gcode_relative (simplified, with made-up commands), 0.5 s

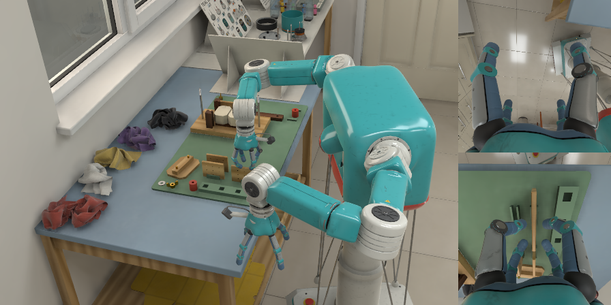R 390 -143 98, 0 0 -100, 92 40 0, 39, tips 0 -26 123, 26 0 124, 0 26 123, -26 0 123. L 384 397 217, 0 0 -100, 51 -86 0, 126, tips 0 73 123, 73 0 123, 0 -73 123, -73 0 123. Base. Camera 460 1419 1224, -1 -82 -57, -100 5 -6

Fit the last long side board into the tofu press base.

T1 G91 G1 X-0.2 Y-0.6 Z-3.5 A0.0 B0.0 C0.0 S38.6
